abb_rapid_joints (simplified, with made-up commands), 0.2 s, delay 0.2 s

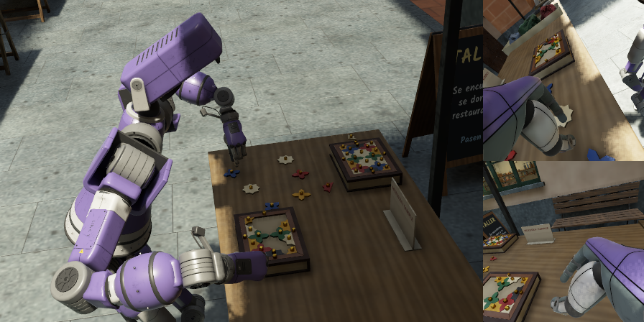R joints 162 125 -128 116 -69 70 -172, 336 -346 212, -5 71 -70, 100 6 0, 15, tips 15 26 124, 15 68 125, 6 44 74, -10 40 66. L joints 118 113 -120 124 111 -55 -73, 250 346 82, 0 0 -100, -35 94 -1, 12, tips 15 -28 124, 15 -66 125, 7 -43 74, -10 -41 66. Torso joints 471. Base. Camera 438 -1413 1135, -8 85 -51, 100 4 -9
T_ROB_R: MoveAbsJ [162.3,125.1,-128.1,116.1,-69.5,70.1,-171.6], v10, fine, tool0;
T_ROB_R: g_MoveTo 14.8;
T_ROB_R: Set_thumb [15.1,25.9,124.4];
T_ROB_R: Set_index [15.5,67.7,125.4];
T_ROB_R: Set_middle [6.5,43.7,74.1];
T_ROB_R: Set_ring [-10.0,40.2,65.7];
T_ROB_L: MoveAbsJ [118.1,112.6,-120.2,123.7,111.4,-54.8,-72.6], v10, fine, tool0;
T_ROB_L: g_MoveTo 11.9;
T_ROB_L: Set_thumb [15.1,-27.7,124.0];
T_ROB_L: Set_index [14.9,-65.8,125.1];
T_ROB_L: Set_middle [6.6,-43.3,74.1];
T_ROB_L: Set_ring [-10.3,-40.5,66.2];
Set_torso [470.8];
Set_base [0.0,0.0,0.0];

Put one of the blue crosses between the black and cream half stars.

T_ROB_R: MoveAbsJ [162.3,125.1,-128.4,116.0,-69.6,70.0,-171.7], v10, fine, tool0;
T_ROB_R: g_MoveTo 14.4;
T_ROB_R: Set_thumb [14.8,25.8,124.4];
T_ROB_R: Set_index [15.3,68.1,125.3];
T_ROB_R: Set_middle [6.4,43.8,74.3];
T_ROB_R: Set_ring [-9.9,40.3,65.4];
T_ROB_L: MoveAbsJ [120.0,113.8,-124.9,115.2,114.8,-59.2,-86.1], v200, fine, tool0;
T_ROB_L: g_MoveTo 12.2;
T_ROB_L: Set_thumb [15.2,-27.5,124.0];
T_ROB_L: Set_index [14.7,-66.1,125.1];
T_ROB_L: Set_middle [6.6,-43.2,74.1];
T_ROB_L: Set_ring [-10.3,-40.5,66.3];
Set_torso [472.0];
Set_base [-0.1,-0.1,0.0];
